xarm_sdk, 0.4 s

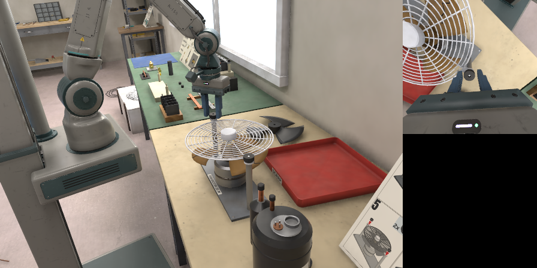R 417 -160 174, 0 0 -100, -48 88 0, 34. Camera -35 -970 560, 40 80 -44, 87 -48 -8
arm.set_servo_cartesian([417.0, -160.2, 174.0, 179.8, 0.0, -151.5])
arm.set_gripper_position(266)

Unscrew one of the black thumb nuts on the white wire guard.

arm.set_servo_cartesian([417.6, -159.9, 173.8, 179.8, -0.1, -178.3])
